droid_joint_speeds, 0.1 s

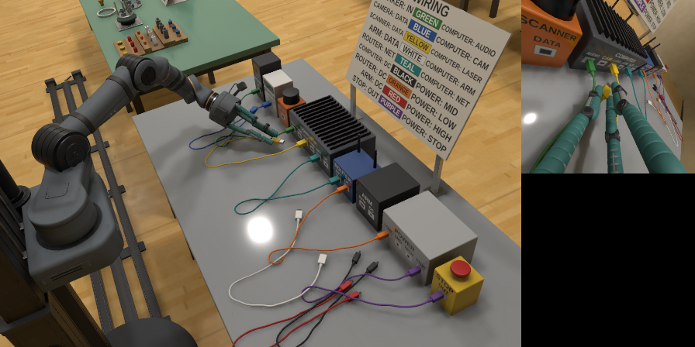R joints -74 43 73 68 124 -79 69, 661 183 51, 57 -71 -41, 26 -32 91, 21. Torso joints 704. Base. Camera 241 -908 963, 23 70 -67, 90 -42 -12

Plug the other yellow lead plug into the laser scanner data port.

[-0.40, 0.63, -0.42, 0.97, -1.32, 0.68, 0.38, 0.93, 0.000, 0.000, 0.000, 0.00]
